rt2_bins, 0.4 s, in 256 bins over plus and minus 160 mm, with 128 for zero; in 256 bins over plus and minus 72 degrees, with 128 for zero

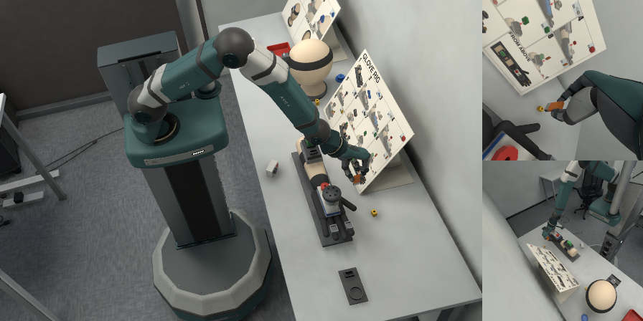R 263 565 159, 31 1 -95, -5 100 0, 7, tips 16 30 124, 16 60 126, 6 45 62. Base. Camera 1093 198 1383, -63 2 -78, 19 97 -13

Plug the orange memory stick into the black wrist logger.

0 128 128 128 128 128 128 255 128 128 128 128 128 128 128 128 128 51 128 128
